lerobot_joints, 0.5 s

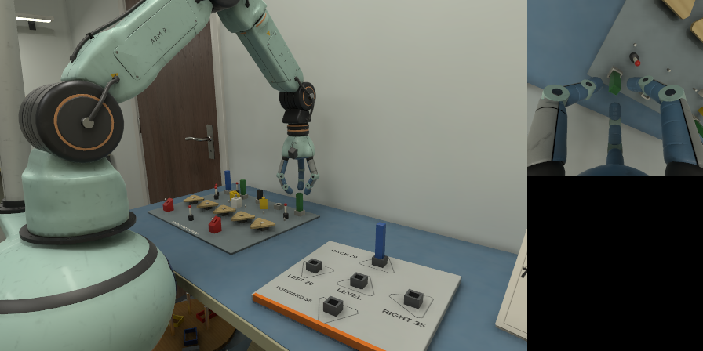R joints -3 40 92 0 44 -90, 546 26 87, 0 0 -100, -4 100 0, 37, tips 0 -27 147, 23 13 146, -23 13 146. Torso joints 322. Base. Camera -153 -591 348, 66 72 -23, 73 -68 -4
{"j1.pos": -2.7, "j2.pos": 40.1, "j3.pos": 92.4, "j4.pos": -0.3, "j5.pos": 43.8, "j6.pos": -89.6, "grip.pos": 26, "thumb_x.pos": 0.0, "thumb_y.pos": -26.9, "thumb_z.pos": 146.9, "index_x.pos": 22.6, "index_y.pos": 12.9, "index_z.pos": 146.5, "middle_x.pos": -23.3, "middle_y.pos": 13.2, "middle_z.pos": 146.4, "t1.pos": 321.6, "forward.pos": 0.0, "left.pos": 0.0, "turn_left.pos": 0.0}

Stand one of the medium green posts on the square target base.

{"j1.pos": -2.6, "j2.pos": 42.0, "j3.pos": 92.4, "j4.pos": 0.0, "j5.pos": 41.9, "j6.pos": -88.9, "grip.pos": 26, "thumb_x.pos": 0.0, "thumb_y.pos": -27.2, "thumb_z.pos": 146.9, "index_x.pos": 22.5, "index_y.pos": 12.9, "index_z.pos": 146.5, "middle_x.pos": -23.4, "middle_y.pos": 13.2, "middle_z.pos": 146.4, "t1.pos": 321.6, "forward.pos": 0.0, "left.pos": 0.0, "turn_left.pos": 0.0}
